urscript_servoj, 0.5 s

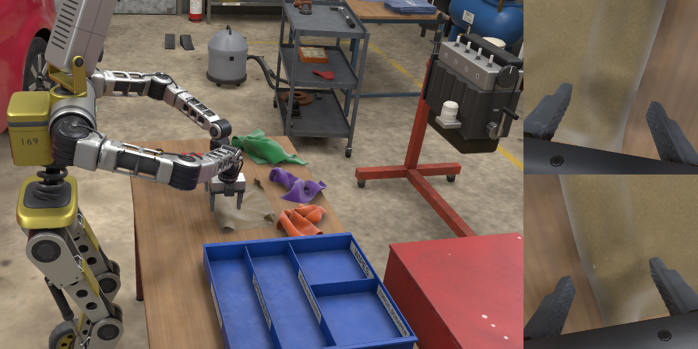R joints 78 16 -97 71 87 -70 -35, 508 -38 46, 1 14 -99, 100 0 1, 78. L joints 79 24 -98 75 88 -69 -39, 509 89 46, 0 -13 -99, -100 0 0, 78. Torso joints 433. Base. Camera 149 -1706 1130, 24 84 -49, 97 -23 7
servoj([1.3603, 0.2865, -1.6979, 1.2353, 1.5142, -1.2139, -0.6163]) # right
rq_move(75) # right
servoj([1.3753, 0.4180, -1.7172, 1.3031, 1.5440, -1.2029, -0.6860]) # left
rq_move(75) # left
set_torso([0.433])
set_base([0.000, 0.000, 0.0000])

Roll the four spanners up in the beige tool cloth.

servoj([1.3394, 0.2792, -1.7020, 1.2148, 1.5038, -1.1977, -0.6276]) # right
servoj([1.3696, 0.4162, -1.7467, 1.2919, 1.5539, -1.1629, -0.6959]) # left
set_torso([0.432])
